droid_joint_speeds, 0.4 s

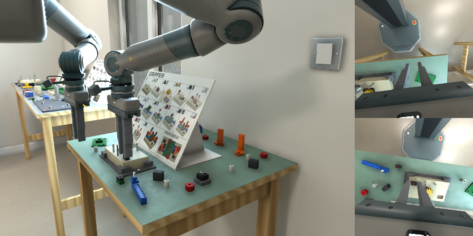R joints 72 19 -124 131 -131 74 -56, 308 -75 61, 0 0 -100, 0 100 0, 26. L joints 60 35 -124 143 -146 83 -58, 239 163 56, 0 0 -100, -5 100 0, 28. Torso joints 913. Base. Camera -1 -801 367, 55 80 -25, 83 -56 0

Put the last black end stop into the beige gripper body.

[-0.02, 0.18, -0.15, 0.27, -0.22, 0.07, -0.01, 0.72, 0.00, 0.00, 0.00, 0.00, 0.00, 0.00, 0.00, 0.78, 0.000, 0.000, 0.000, 0.000]
